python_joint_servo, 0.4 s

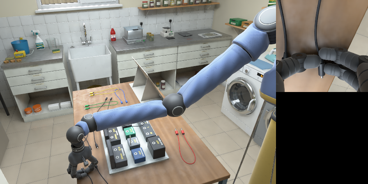R joints 43 21 20 43 -48 -89 26, 918 -619 1, 0 0 -100, 99 -11 0, 0, tips 0 -14 157, 15 4 159, -15 14 159. Torso joints 942. Base. Camera 1113 112 871, -53 -69 -50, -78 62 -3
arm.servo_j([0.749, 0.360, 0.349, 0.756, -0.834, -1.560, 0.446])
arm.gripper.move(0.000)
arm.move_thumb(0.000, -0.014, 0.157)
arm.move_index(0.015, 0.004, 0.159)
arm.move_middle(-0.015, 0.014, 0.159)
torso.move(0.942)
base.move(0.000, 0.000, 0.000)

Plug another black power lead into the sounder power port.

arm.servo_j([0.750, 0.359, 0.354, 0.757, -0.837, -1.566, 0.445])
arm.move_thumb(0.000, -0.002, 0.151)
arm.move_index(0.015, -0.005, 0.154)
arm.move_middle(-0.015, 0.003, 0.154)
